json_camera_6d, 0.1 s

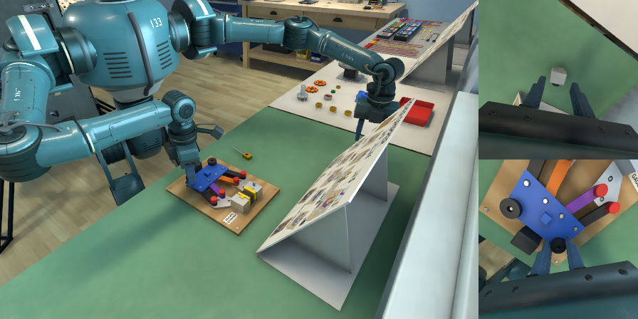R -132 46 739, 3 79 61, 33 57 -76, 26. L 397 -67 841, 2 79 61, 94 20 -29, 44. Base. Camera 1352, -2 -79 -61
{"right": {"position": [-0.132, 0.046, 0.739], "rotation": [0.945, -0.217, 0.244, 0.326, 0.567, -0.757], "gripper": 0.026}, "left": {"position": [0.397, -0.067, 0.841], "rotation": [0.348, -0.581, 0.735, 0.937, 0.196, -0.289], "gripper": 0.044}, "base": [0.000, 0.000, 0.000]}

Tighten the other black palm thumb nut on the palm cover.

{"right": {"position": [-0.133, 0.045, 0.740], "rotation": [0.941, -0.224, 0.254, 0.338, 0.565, -0.753], "gripper": 0.013}, "left": {"position": [0.396, -0.067, 0.841], "rotation": [0.348, -0.581, 0.735, 0.937, 0.195, -0.290], "gripper": 0.044}, "base": [0.000, 0.000, 0.000]}
